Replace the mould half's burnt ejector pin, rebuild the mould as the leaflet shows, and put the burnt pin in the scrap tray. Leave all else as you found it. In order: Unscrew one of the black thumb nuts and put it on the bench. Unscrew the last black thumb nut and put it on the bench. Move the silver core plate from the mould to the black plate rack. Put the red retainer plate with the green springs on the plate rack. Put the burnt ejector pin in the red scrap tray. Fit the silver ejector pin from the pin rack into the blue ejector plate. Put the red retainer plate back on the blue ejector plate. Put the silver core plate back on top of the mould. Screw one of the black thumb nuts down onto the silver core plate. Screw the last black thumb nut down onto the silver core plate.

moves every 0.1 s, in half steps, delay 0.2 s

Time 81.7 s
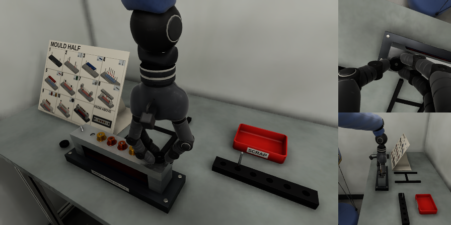C533 R494577329500600500401500516016t500480675i515520677m485518677e554460244

R496496502501402498500e497494500
R496496502501402498500
R496496502501400498500e496494499
R497496500501400498500
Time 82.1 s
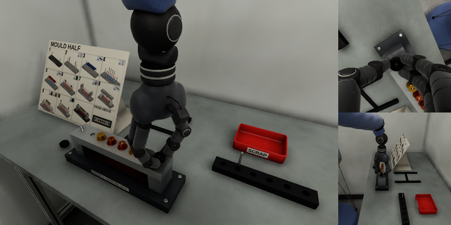C533 R494577329500600500416500446016t500480675i515520677m485518677e553458244

R497496500501402498500e496494499
R497496500500402500500
R497496500500402500500e497494500
R496496499501402498500t500511496i500490497m500490496
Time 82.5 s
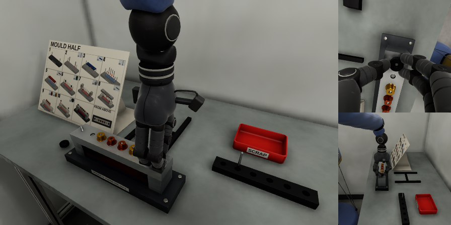C533 R493577330499600500473500404016t500481675i515520677m485519678e552456245

R496496499501400498500e497494498
R497498500501400498500
R497498500501402498500e498496496
R498498499500402500500
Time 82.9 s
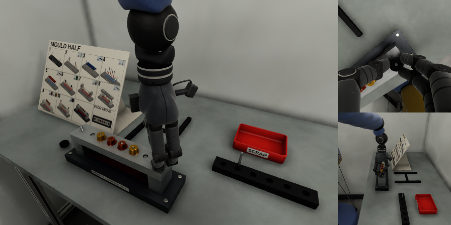C533 R493577329500600500544500410016t500480675i515519677m485518677e551454245

R498498499500400500500e499496494
R498498499500400500500
R498498499501402498500e499494494
R498498499500402500500
